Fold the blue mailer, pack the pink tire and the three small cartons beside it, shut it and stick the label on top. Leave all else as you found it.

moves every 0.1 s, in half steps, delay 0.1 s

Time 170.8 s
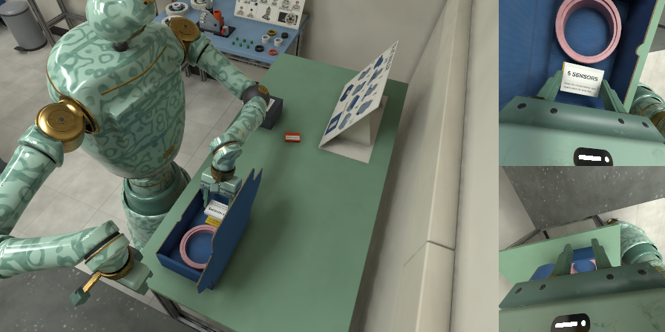C551 R432693311503600497410504544036e363656319 L476726381480593468412497548069e506684464

L504546501
L502532501
L499520502
hold
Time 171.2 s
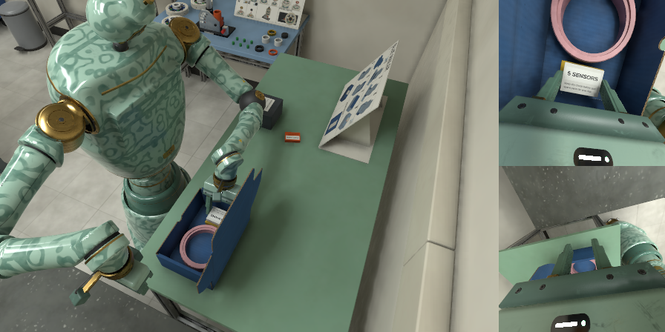C551 R432693311503600497410504544036e363656319 L477735381479593468412497548069e503691466

L501502503
hold
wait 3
L498502499
L498506499
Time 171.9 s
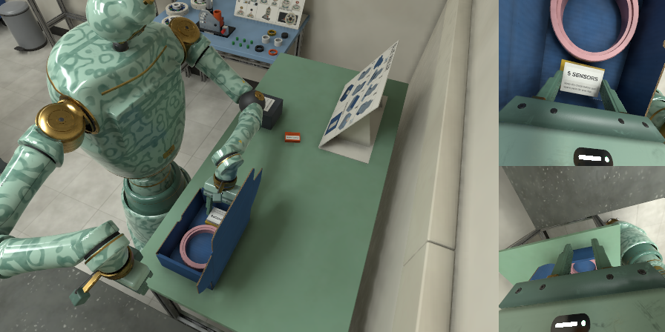C551 R432693311503600497410504544036e363656319 L477736381479593468412497548069e502691466

L497510501
L497510501
L499498502
hold
